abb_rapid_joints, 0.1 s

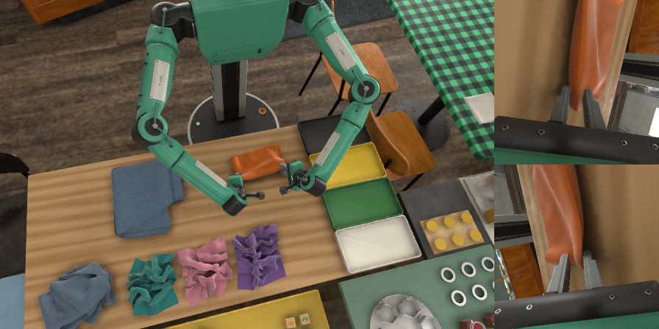R joints 82 21 -117 67 -42 84 -51, 547 -104 29, -68 26 -69, 71 0 -70, 19. L joints 78 20 -109 65 -49 87 -47, 546 80 29, -69 -26 -68, -71 0 71, 20. Torso joints 656. Base. Camera 1034 -239 1293, -39 13 -91, 25 97 3
T_ROB_R: MoveAbsJ [82.5,20.9,-116.8,66.8,-42.5,84.3,-51.2], vmax, fine, tool0;
T_ROB_R: g_MoveTo 18.9;
T_ROB_L: MoveAbsJ [78.2,19.8,-108.6,65.4,-48.5,87.3,-47.2], vmax, fine, tool0;
T_ROB_L: g_MoveTo 19.5;
Set_torso [656.4];
Set_base [0.0,0.0,0.0];

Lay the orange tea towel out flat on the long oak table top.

T_ROB_R: MoveAbsJ [82.4,20.2,-116.7,64.8,-42.4,85.2,-52.0], vmax, fine, tool0;
T_ROB_L: MoveAbsJ [78.0,18.9,-108.5,63.1,-48.4,88.3,-48.1], vmax, fine, tool0;
Set_base [-0.1,0.0,0.0];
